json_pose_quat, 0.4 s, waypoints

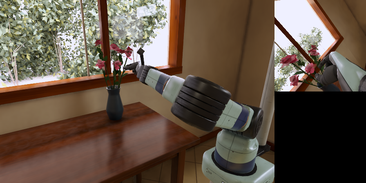R 221 -521 369, 40 -90 -16, -89 -42 15, 10, tips 15 29 125, 16 64 126, 6 44 74, -10 40 66, -22 39 59. Camera 659 325 550, -48 -82 -32, -86 51 -2
{"arm": {"position": [0.221, -0.521, 0.369], "rotation": [0.396, 0.668, -0.365, 0.513], "gripper": 0.010, "thumb": [0.015, 0.029, 0.125], "index": [0.016, 0.064, 0.126], "middle": [0.006, 0.044, 0.074], "ring": [-0.010, 0.040, 0.066], "little": [-0.022, 0.039, 0.059]}}

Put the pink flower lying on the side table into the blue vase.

{"arm": {"position": [0.256, -0.549, 0.420], "rotation": [0.479, 0.600, -0.343, 0.541], "index": [0.015, 0.064, 0.126], "ring": [-0.010, 0.041, 0.065], "little": [-0.021, 0.039, 0.059]}}
